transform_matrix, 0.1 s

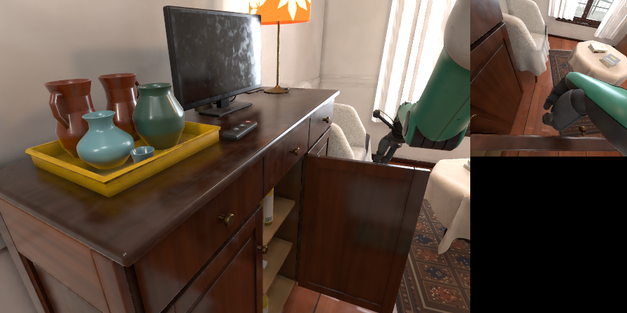R 218 -750 826, 36 17 -92, -20 -95 -25, 9, tips 21 43 153, 30 72 154, 6 73 154. Camera 179 407 1312, 49 -78 -39, -86 -51 -4
matrix: 0.912 -0.196 0.360 0.218 -0.269 -0.948 0.167 -0.750 0.309 -0.249 -0.918 0.826; gripper: 0.009; thumb: 0.021 0.043 0.153; index: 0.030 0.072 0.154; middle: 0.006 0.073 0.154

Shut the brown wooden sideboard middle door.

matrix: 0.918 -0.186 0.350 0.215 -0.260 -0.949 0.176 -0.727 0.300 -0.253 -0.920 0.820; thumb: 0.022 0.043 0.153; middle: 0.006 0.072 0.154
